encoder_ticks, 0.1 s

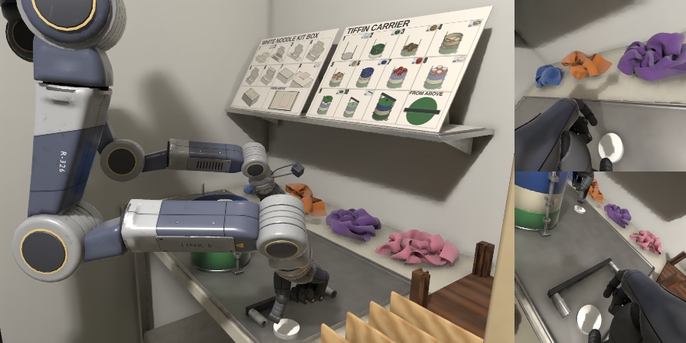R joints 23 -6 13 96 38 -79 -62, 366 -276 847, -6 13 -99, 91 42 0, 32, tips 15 14 108, 16 79 109, 6 43 74, -10 40 66, -21 39 59. L joints -31 34 12 51 -39 -62 74, 604 61 846, 9 -11 -99, -77 -64 0, 33, tips 15 -14 109, 15 -81 110, 7 -44 74, -10 -40 66, -21 -39 59. Torso joints 704. Base. Camera -9 -741 1240, 54 81 -23, 83 -55 0
2309,1984,2198,3142,2475,1146,1346,32,15,14,108,16,79,109,6,43,74,-10,40,66,-21,39,59,1698,2431,2187,2624,1604,1344,2889,33,15,-14,109,15,-81,110,7,-44,74,-10,-40,66,-21,-39,59,704,0,0,2048

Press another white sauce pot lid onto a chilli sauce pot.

2309,1984,2199,3142,2475,1146,1346,33,15,14,109,16,78,108,6,44,74,-10,40,66,-21,39,59,1699,2431,2186,2617,1602,1349,2893,33,15,-14,109,15,-81,110,7,-44,73,-10,-40,66,-21,-39,59,704,0,0,2048
